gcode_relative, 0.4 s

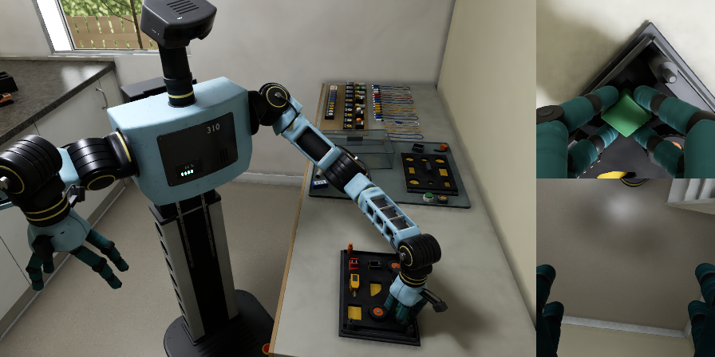R 329 -335 389, 0 0 -100, 57 82 0, 112, tips 19 -66 131, 19 66 131, -19 66 131, -19 -66 131. L 564 279 34, -1 0 -100, 1 -100 0, 12, tips 19 14 130, 19 -14 130, -19 -14 130, -19 14 130. Base. Camera 885 -295 881, -69 43 -58, 56 83 -5

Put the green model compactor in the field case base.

T1 G91 G1 X0.1 Y-0.3 Z-0.1
T2 G91 G1 X-0.6 Y0.2 Z10.1 A0.0 B0.0 C0.0 S18.8
T2 M100 (index) 0.0 -3.1 -0.1
T2 M100 (middle) 0.0 -2.3 -0.3
